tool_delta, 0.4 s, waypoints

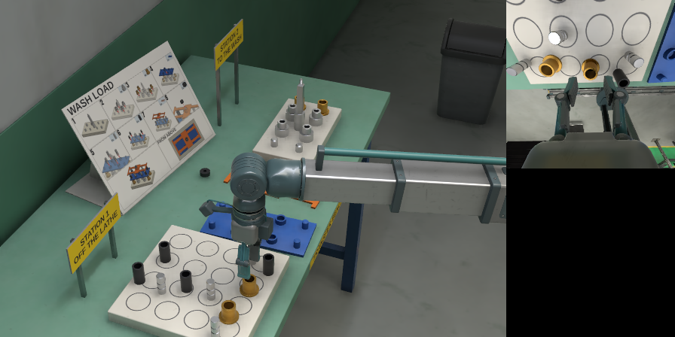R -9 1058 1108, 0 100 0, 36 0 93, 44. Base. Camera 1138, 0 59 81, 100 0 0

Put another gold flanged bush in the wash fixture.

R500500551 B500500500
